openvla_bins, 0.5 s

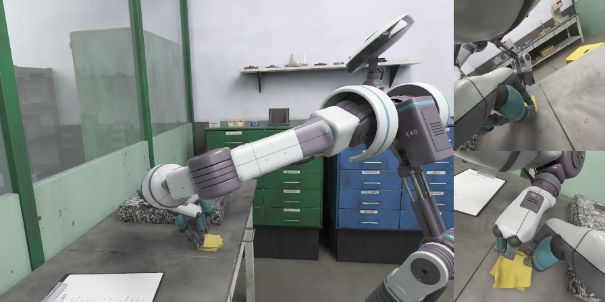R -91 293 1204, 20 98 -7, -95 21 22, 0, tips 22 48 153, 26 69 155, 9 56 78. L -101 319 1143, 32 95 8, -93 29 23, 0, tips 22 -47 153, 25 -67 154, 9 -56 79. Camera 1401, -4 -98 -19

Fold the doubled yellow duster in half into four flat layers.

146 97 122 130 126 140 1 128 128 128 128 128 128 128 128 128 146 89 120 134 123 153 1 128 128 128 128 128 128 128 128 128
